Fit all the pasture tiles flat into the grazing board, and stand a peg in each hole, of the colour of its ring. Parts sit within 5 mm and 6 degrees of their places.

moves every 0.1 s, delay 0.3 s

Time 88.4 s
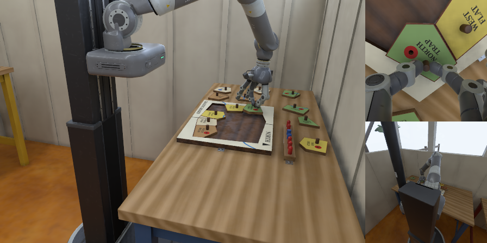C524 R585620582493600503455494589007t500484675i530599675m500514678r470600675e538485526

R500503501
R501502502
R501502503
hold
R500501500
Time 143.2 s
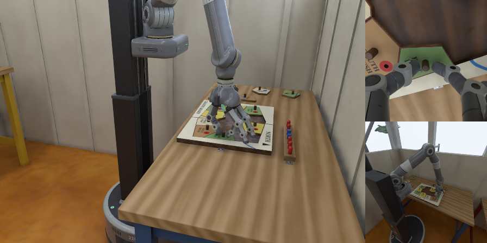C524 R542623507504600496580494440020t500477676i530609669m500520678r470610668e510464544

R500499500i500503497r500504496
Rr500502498
hold
Ri500504497
R500494501
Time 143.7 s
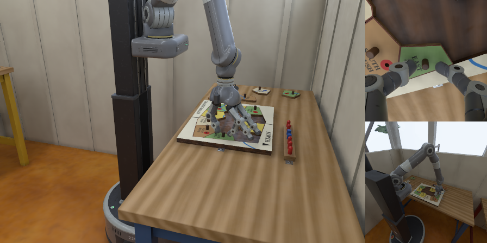C524 R542622506504600496580494440029t500472676i530623659m500525678r470623658e510463544

R501483502500499500500i500503497
R505477511500498500500
R512478526
R518485538
R520493543500500501500
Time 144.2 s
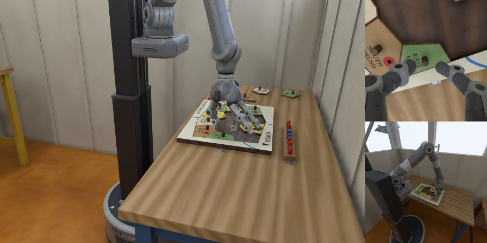C524 R542617507505600496580494441030t500472676i530625657m500525678r470625657e508460546

R520499545
R520501545
R520500545
R521499545501500500500
R522500545t500499500m500501500
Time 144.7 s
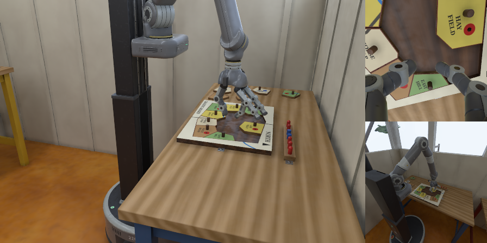C524 R552611529504600496581494441030t500472676i530625657m500525678r470625657e515452560

R522500545501500501500
R523500545t500498500m500502500
R522500545
R520501545t500498500m500502500
R520501544
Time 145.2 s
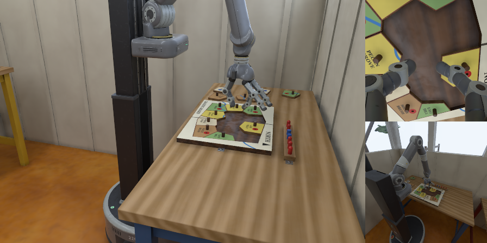C524 R564611555503600497580496441031t500471676i530625657m500526678r470625657e526450575

R520501544501500500500t500498500m500502500
R520503545t500499500
R520503545t500498500
R520502545t500499500m500501500
R520500545t500498500m500502500
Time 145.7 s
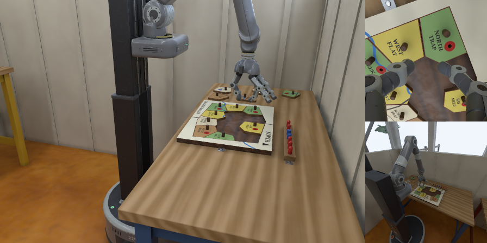C524 R576612580503600497580496441036t500469676i530625657m500529678r470625657e535450592

R521498544501500500500
R521498543t500498500
R521499543m500501500
R520499543500500500500t500498500m500501500
R519500543t500499500m500501500
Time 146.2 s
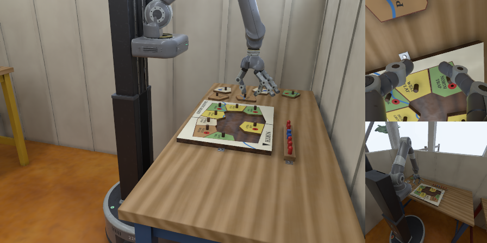C524 R587612605503600498580497440040t500467676i530625657m500531678r470625657e540453609

R519501544501500500500t500498500m500502500
R519501545t500499500
R519500545t500498500m500502500
R519499545e505512522
R520499543500500500500e506513520
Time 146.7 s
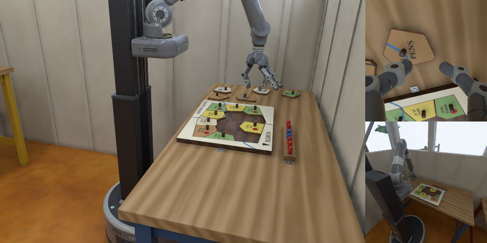C524 R598612630502600499580497440044t500465676i530625657m500532678r470625657e544457624

R522499542m500501500
R522502542501500500500
R521506543
R518508536
R513508525
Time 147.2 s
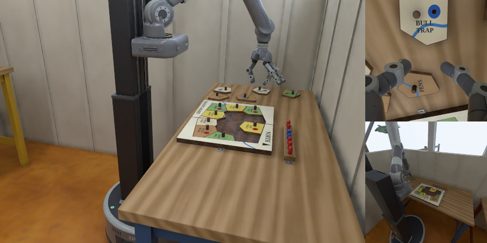C524 R610612654502600498580498440047t500464676i530625657m500534678r470625657e547464637

R507505514
hold
hold
hold
R500500500
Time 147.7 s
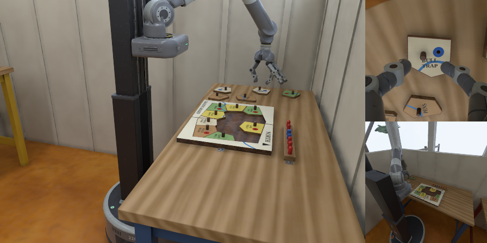C524 R617616669501600499580498440047t500464676i530625657m500534678r470625657e550474646

R500502500
R499505500
R498508501t500502499m500497499
R497510502t500506499i500496503m500491498r500496503
R498510502t500505500i500500501m500495500r500501500
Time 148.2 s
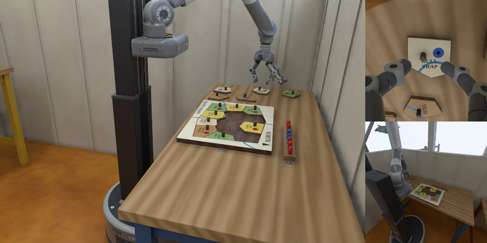C524 R617616669502600499580498440047t500464676i530625657m500534678r470625657e550474646

R498509501t500504500m500497500
R499508500i500501499m500497500r500501500
R499507500t500502500i500501499m500498500r500501500
R500505500t500504500m500496500
R500504500t500504500m500496500
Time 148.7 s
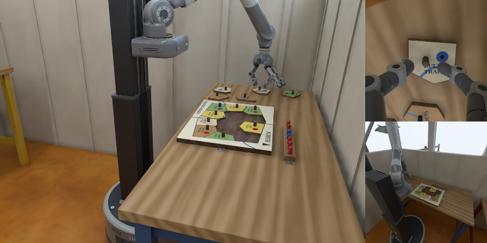C524 R616622670502600499580498440036t500469676i530624658m500529678r470625657e551477647

R500504500t500504500
R500503500i500500501m500497500r500499500
Ri500501500m500499501r500501499
Rt500503499i500499501m500496499r500500499
R500500500t500499500i500499500m500501500r500503497
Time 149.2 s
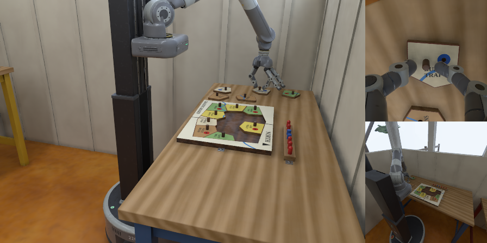C524 R615624670502600499580498440027t500473675i530624657m500524677r470624658e552479648

Rt500500501i500501499m500501500r500505496
Rt500500501i500505496r500503497
Rt500504501i500504496m500497501r500504496
Rt500505500
Rt500506500m500495500
